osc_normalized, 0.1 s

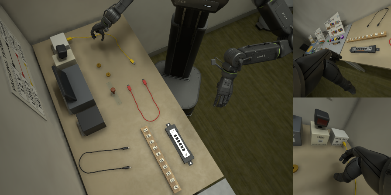R 140 -526 106, 23 -3 -97, -10 -99 1, 37, tips 13 14 104, 20 64 105, 5 64 105, -8 34 55, -18 32 50. L 444 189 253, 0 0 -100, -100 0 0, 81, tips 13 10 103, 18 -89 104, 3 -89 105, -11 -90 102, -24 -88 86. Base. Camera 959 -38 1198, -41 -9 -91, -23 97 1

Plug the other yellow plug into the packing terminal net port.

[0.019, 0.099, -0.002, -0.002, 0.000, 0.113, 0.08, 0.000, 0.000, 0.000, 0.000, 0.000, 0.000, 0.000, 0.000, 0.000, 0.000, 0.000, 0.000, 0.000, 0.000, 0.000, 0.000, 0.000, 0.000, 0.000, 0.000, 0.000, -1.00, 0.000, 0.000, 0.000, 0.000, 0.000, 0.000, 0.000, 0.000, 0.000, 0.000, 0.000, 0.000, 0.000, 0.000, 0.000, 0.000, 0.000, 0.000]
